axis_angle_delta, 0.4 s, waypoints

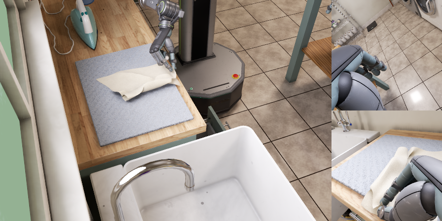R 647 -461 907, 64 20 -74, 31 -95 0, 0, tips 17 45 148, 20 64 150, 8 52 79, -12 50 69, -26 49 63. L 729 266 1006, 0 0 -100, -100 0 0, 114, tips 18 13 147, 25 -124 148, 5 -124 149, -15 -125 145, -33 -123 122. Camera 1721 -848 1879, -64 21 -73, 34 94 -3

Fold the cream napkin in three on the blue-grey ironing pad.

right position: 0.0 0.0 0.0; gripper: 1.3; thumb: 0.0 -1.2 0.0; index: -0.2 1.4 0.0; middle: 0.0 0.0 0.9; ring: 0.0 -0.2 0.9; little: 0.1 -0.2 0.9
left position: 0.0 0.0 0.0
